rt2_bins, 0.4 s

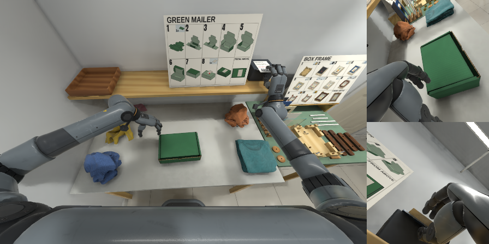R 713 -436 364, 100 0 -1, 1 0 100, 26, tips 17 25 124, 25 68 125, 6 68 125, -14 67 121. L 468 178 159, -11 15 -98, -34 92 17, 75, tips 17 -1 124, 28 -92 125, 6 -92 124, -17 -92 121. Base. Head 0 53. Camera 125 0 714, 60 0 -80, 0 -100 0

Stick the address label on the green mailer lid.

0 128 128 128 128 128 128 221 128 132 128 127 121 128 128 122 128 129 121 128 128 128 128 128 128 128 57 128 128 128 128 128 128 128 128 128 128 128 128 128 128 128 128 128
